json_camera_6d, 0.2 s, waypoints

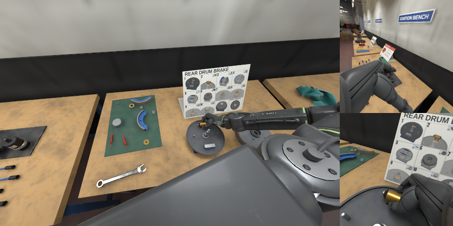R 190 67 663, -49 60 63, -14 -77 62, 8, tips 12 24 104, 13 51 105, 5 38 52, -8 36 47, -18 35 43. L -500 54 175, 8 -21 97, 99 13 -5, 81, tips 13 10 103, 18 -89 104, 3 -89 105, -11 -90 102, -24 -88 86. Base. Head -23 54. Camera 646, 0 -58 -81
{"right": {"position": [0.190, 0.067, 0.663], "rotation": [-0.860, -0.212, -0.464, -0.143, -0.772, 0.619], "gripper": 0.008, "thumb": [0.012, 0.024, 0.104], "index": [0.013, 0.051, 0.105], "middle": [0.005, 0.038, 0.052], "ring": [-0.008, 0.036, 0.047], "little": [-0.018, 0.035, 0.043]}, "left": {"position": [-0.500, 0.054, 0.175], "rotation": [0.117, -0.968, -0.223, 0.990, 0.132, -0.054], "gripper": 0.081, "thumb": [0.013, 0.010, 0.103], "index": [0.018, -0.089, 0.104], "middle": [0.003, -0.089, 0.105], "ring": [-0.011, -0.090, 0.102], "little": [-0.024, -0.088, 0.086]}, "base": [0.000, 0.000, 0.000], "head": [-0.398, 0.950]}

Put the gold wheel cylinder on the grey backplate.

{"right": {"position": [0.190, 0.066, 0.662], "rotation": [-0.808, -0.331, -0.487, -0.157, -0.677, 0.719], "gripper": 0.000, "thumb": [0.014, 0.042, 0.098], "index": [0.016, 0.035, 0.098], "middle": [0.005, 0.037, 0.053], "ring": [-0.008, 0.036, 0.047], "little": [-0.018, 0.034, 0.044]}, "left": {"position": [-0.501, 0.053, 0.176], "rotation": [0.117, -0.968, -0.223, 0.990, 0.132, -0.054], "gripper": 0.081, "thumb": [0.013, 0.010, 0.103], "index": [0.018, -0.089, 0.104], "middle": [0.003, -0.089, 0.105], "ring": [-0.011, -0.090, 0.102], "little": [-0.024, -0.088, 0.086]}, "base": [0.000, 0.000, 0.000], "head": [-0.394, 0.949]}
